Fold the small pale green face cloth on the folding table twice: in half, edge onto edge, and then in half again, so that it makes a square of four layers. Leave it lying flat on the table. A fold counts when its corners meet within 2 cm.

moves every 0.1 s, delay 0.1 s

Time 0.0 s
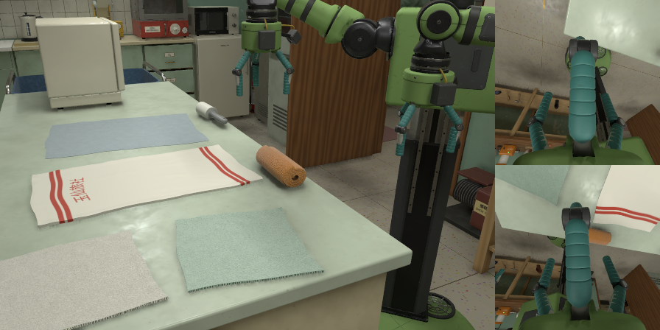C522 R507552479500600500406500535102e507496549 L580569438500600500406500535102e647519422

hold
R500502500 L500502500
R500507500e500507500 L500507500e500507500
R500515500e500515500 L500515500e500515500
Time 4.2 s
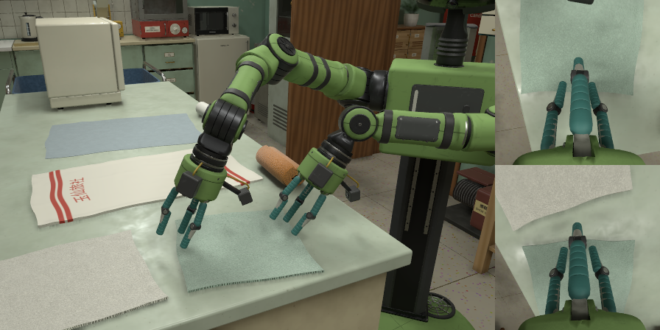C522 R467605421459591491436479574045e515536490 L519604433444582487440471575045e621561438

hold
hold
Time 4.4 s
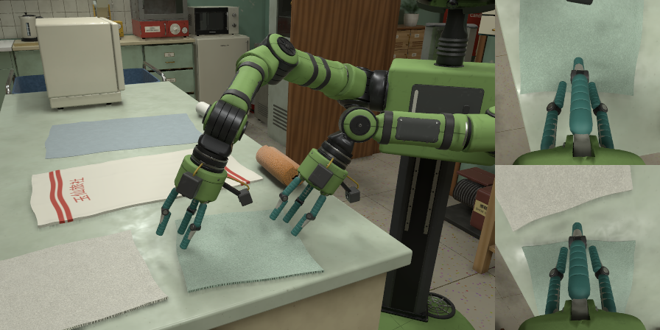C522 R467605421459591490436479574045e514536490 L519605433444582487440471575045e621561438

R501501500 L501501500
R501503500 L501503500
R502506500500501500500 L502506500
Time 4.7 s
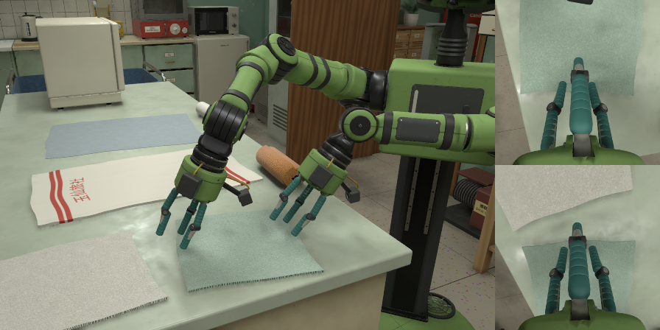C522 R467605421459591490436479574045e514536490 L519605433444582487440471575045e621561438

R502508501 L502507500
R502508501 L502508500500501500500
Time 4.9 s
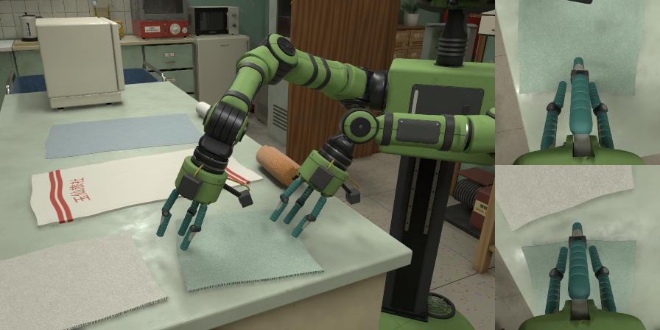C522 R468606421459591490436479574045e514536490 L520606433444582487440471575045e621561438

R501507500 L501508500
R500507500 L501508500
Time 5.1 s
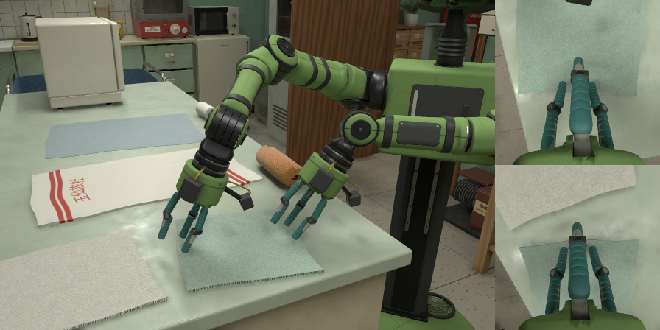C522 R468607421459591491437479574045e514536490 L520607433444582487441471575045e622562437

R500507500 L500508500
R500508500 L500508500
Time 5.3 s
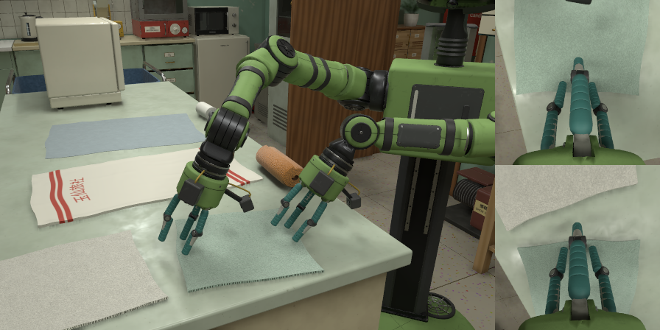C522 R468609421459591491437479575045e514537489 L520608433444582487441471575045e622563437

R500508500 L500508500
R500508500 L500507500
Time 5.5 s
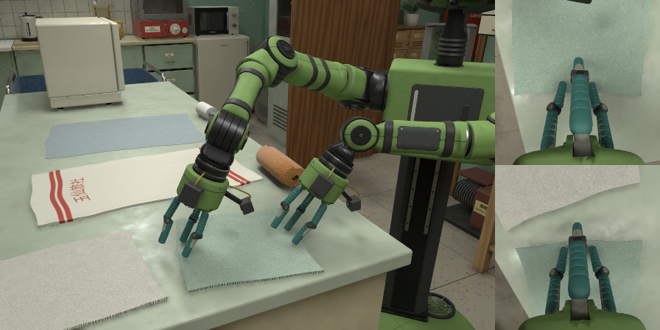C522 R468610421459591491437479575045e514537489 L520609433444582487441471575045e622563437

R500508500 L500508500
R500500500 L500500500
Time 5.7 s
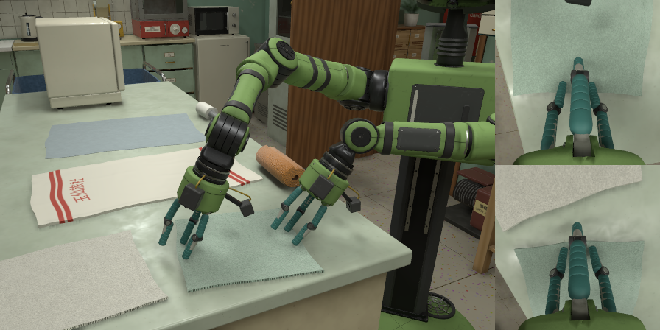C522 R468611421459591490437479575045e514538489 L520610433444582487441471576045e622564437

hold
hold
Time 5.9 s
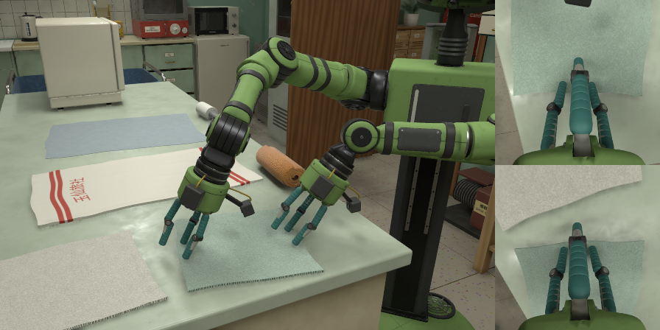C522 R468611421459591490437479575045e514538489 L520610433444582487441471576045e622564437

hold
hold
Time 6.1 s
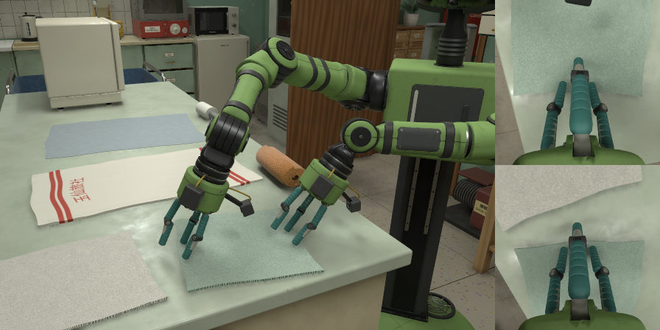C522 R468611421459591491437479575045e514538489 L520610433444582487441471575045e622564437

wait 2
R500502500 L500502500
R501504500500500501490 L500504500500500500490
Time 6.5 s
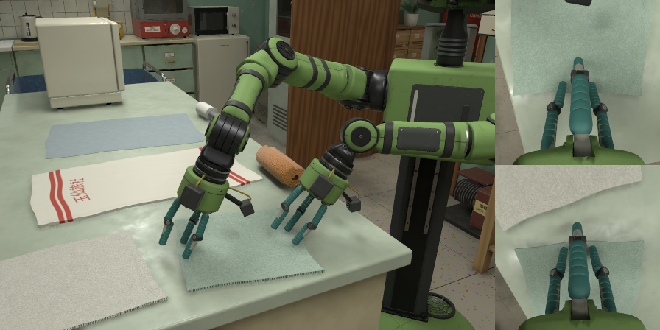C522 R468611421459591491437479575045e514538489 L520610433444582487441471575045e622564437

R501504500500500501490 L501504500500500500490
R502504500500500500490 L502504500500500500490
